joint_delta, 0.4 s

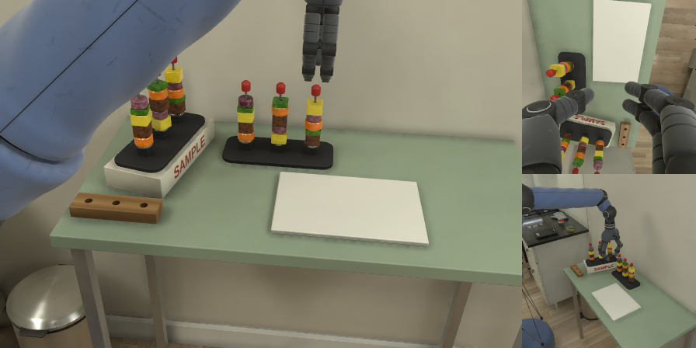R joints -7 132 2 103 -71 38 -61, 596 -660 291, 0 1 -100, -99 10 0, 45, tips 0 -34 176, 15 33 178, -15 33 178. Torso joints 605. Base. Camera -336 -565 674, 83 0 -56, 1 -100 1

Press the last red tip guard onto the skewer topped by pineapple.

done
